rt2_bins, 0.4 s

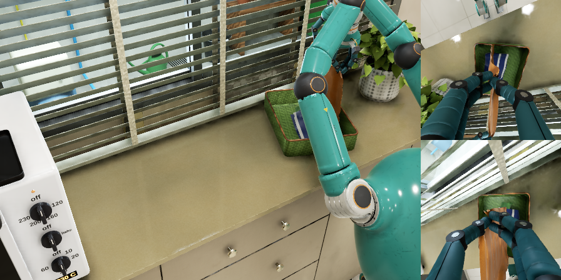R 653 -132 352, 36 17 -92, -32 -90 -29, 0, tips 0 -8 146, 12 5 147, -12 3 147. L 439 -39 354, 9 -13 -99, 38 92 -9, 0, tips 0 6 147, 12 -4 147, -12 -4 147. Base. Camera -438 972 1055, 68 -39 -62, -51 -86 -1

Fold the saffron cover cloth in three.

0 129 125 124 127 130 128 255 128 128 128 128 128 128 128 128 128 129 125 124 130 129 128 255 128 128 128 128 128 128 128 128 128 128 128 128
